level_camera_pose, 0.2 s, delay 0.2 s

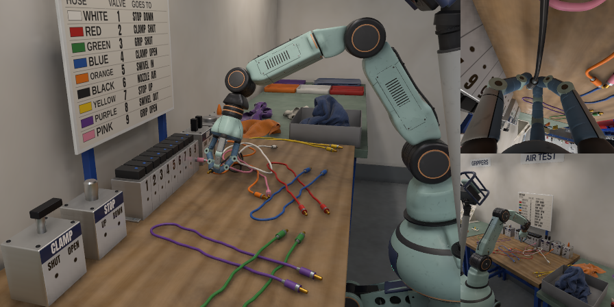R -40 397 1110, -27 91 -32, 76 0 -65, 5, tips 0 -19 147, 4 3 145, -6 5 145. Base. Camera 461, 0 30 95, 100 1 0
R490599527473591468576500435005t500500500i500500500m500500500 B500500500

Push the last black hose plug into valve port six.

R489599524473591467578500437016t500524487i476485479m523486481
